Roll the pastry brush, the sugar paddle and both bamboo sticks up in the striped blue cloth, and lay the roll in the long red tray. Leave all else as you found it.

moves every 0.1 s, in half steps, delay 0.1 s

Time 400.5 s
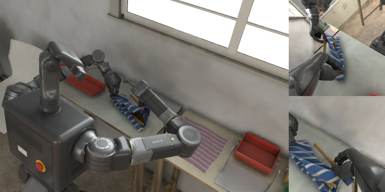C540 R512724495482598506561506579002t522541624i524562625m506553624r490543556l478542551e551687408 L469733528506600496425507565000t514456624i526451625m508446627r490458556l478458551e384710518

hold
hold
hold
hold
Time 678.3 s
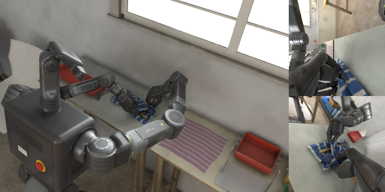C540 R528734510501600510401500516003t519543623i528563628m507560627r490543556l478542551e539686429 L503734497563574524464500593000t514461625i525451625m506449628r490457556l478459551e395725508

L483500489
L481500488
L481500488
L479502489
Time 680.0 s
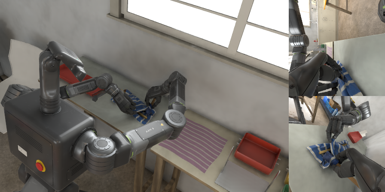C540 R526734510501600510401500516003t522546622i529567628m507560627r490543556l478542551e539686429 L500734495563573525463500593000t514460625i524451625m506449628r490457556l478459551e392726508

hold
hold
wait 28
L481500488
R520494501501504498500 L483500489498504504500
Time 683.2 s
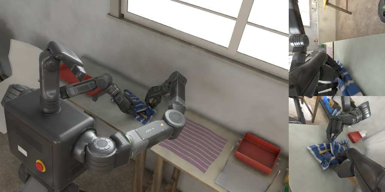C540 R526734510501600510401500516003t522546622i530567628m507560627r490543556l478542551e539686429 L500734495563573525463500593000t514460625i524451625m506449628r490457556l478459551e392726508

R520494501501506498500 L484500492
R521494500501506498500 L486500493
R520494501501508498500 L487500495501506503500
R518494500501510498500 L490500497
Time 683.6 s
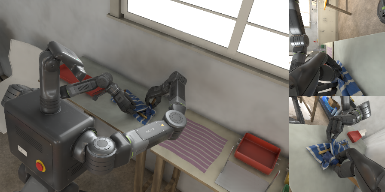C540 R527734510502600510402500518003t522546622i529567628m507560627r490543556l478542551e539686429 L500734496563574524465500593000t514460625i524451625m506449628r490457556l478459551e392725508

R516496499503510499500 L492500498499508502500
R514496499503510499500 L493498501
R512494499500510500500 L493498501499506502500
R509494500500510500500 L495498502499506502500
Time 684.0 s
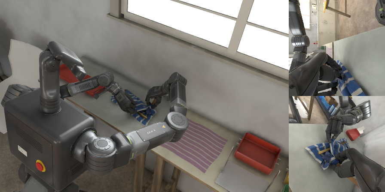C540 R527734509503599510403500524003t522545622i529566628m507560627r490543556l478542551e541687426 L500734497563574521468500595000t514460625i524451625m507449628r490457556l478459551e394724509

R509494500500510500500 L495498504499508502500
R507496499501510498500 L497498505499508502500
R505496498501510498500 L497496505
R505496498502510501500 L499496506500506500500
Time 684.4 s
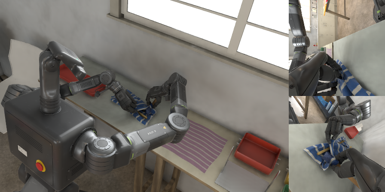C540 R527733510504599510405501530003t521544622i529565628m506559627r490543556l478542551e542687425 L501734498564575518473500596000t514460625i524451625m507449628r490457556l478459551e395723510

R504496497502508501500 L501496507500506500500
R503496499500508500500 L502498508500506500500
R501496498500508500500 L503498506500506500500
R499496497500510500500t501534480i490471488 L503498506500506500500
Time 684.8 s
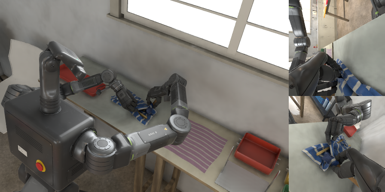C540 R528733509504599510407500536003t520543623i529563628m506558627r490543556l478542551e543687423 L502734500564575516476500597000t514460625i524451625m507449628r490457556l478459551e396722510

R497496496501510498500 L505496507500506500500
R496496498501508498500 L504496509500506500500
R496496498500508500500 L504496509500506500500
R495496497500508500500 L504496509500506500500
